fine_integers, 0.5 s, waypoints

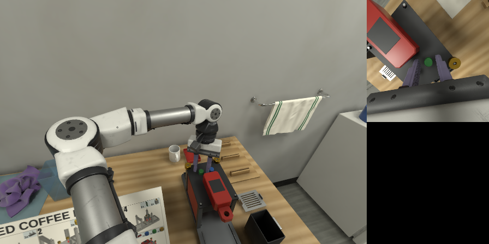R 624 -177 197, -22 12 -97, 49 87 0, 34. Base. Camera 256 -21 679, 80 -19 -57, -23 -97 0
62419,-17668,19705,-7256,-27962,-918,3375,0,0,0

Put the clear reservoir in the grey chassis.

62438,-17635,24393,-7252,-27967,-934,3375,5,2,0
